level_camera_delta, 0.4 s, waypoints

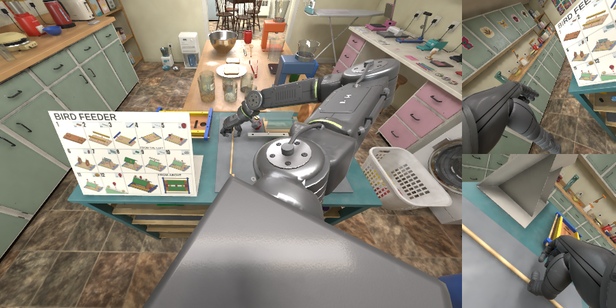R 1 492 480, 0 100 0, -100 0 5, 9, tips 14 24 91, 14 55 91, 6 36 62, -8 34 55, -17 33 50. L -501 361 16, -18 97 18, 68 26 -68, 81, tips 13 10 103, 18 -89 104, 3 -90 105, -11 -90 102, -24 -88 86. Base. Head -60 52. Camera 548, 0 79 61, 100 0 0

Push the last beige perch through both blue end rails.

R504519496500501500500t500500500i500500500m500500500r500500500l499500499 L500501500500500500500 B500500500 E500500
